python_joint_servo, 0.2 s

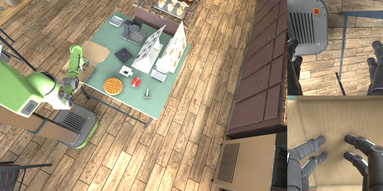R joints -28 1 55 40 140 119 -14, 498 20 778, 0 0 -100, -100 -2 0, 33, tips 18 -24 146, 18 24 147, -18 24 146, -18 -24 147. L joints -84 -37 6 128 126 116 45, 161 53 718, 25 1 -97, 97 2 25, 126, tips 18 75 147, 18 -74 146, -18 -74 147, -18 74 147. Torso joints 676. Base. Camera -22 -723 2064, 38 7 -92, 43 -89 11
right.servo_j([-0.482, 0.013, 0.969, 0.705, 2.437, 2.075, -0.239])
right.gripper.move(0.033)
right.move_thumb(0.018, -0.024, 0.146)
right.move_index(0.018, 0.024, 0.147)
right.move_middle(-0.018, 0.024, 0.146)
right.move_ring(-0.018, -0.024, 0.147)
left.servo_j([-1.466, -0.650, 0.098, 2.226, 2.205, 2.029, 0.781])
left.gripper.move(0.126)
left.move_thumb(0.018, 0.075, 0.147)
left.move_index(0.018, -0.074, 0.146)
left.move_middle(-0.018, -0.074, 0.147)
left.move_ring(-0.018, 0.074, 0.147)
torso.move(0.676)
base.move(0.000, 0.000, 0.000)

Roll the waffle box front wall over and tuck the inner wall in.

right.servo_j([-0.483, 0.018, 0.959, 0.703, 2.441, 2.068, -0.234])
right.move_thumb(0.018, -0.025, 0.146)
right.move_index(0.018, 0.025, 0.147)
left.servo_j([-1.390, -0.645, 0.092, 2.215, 2.234, 1.982, 0.736])
left.move_thumb(0.018, 0.074, 0.147)
left.move_index(0.018, -0.073, 0.147)
left.move_ring(-0.018, 0.073, 0.146)
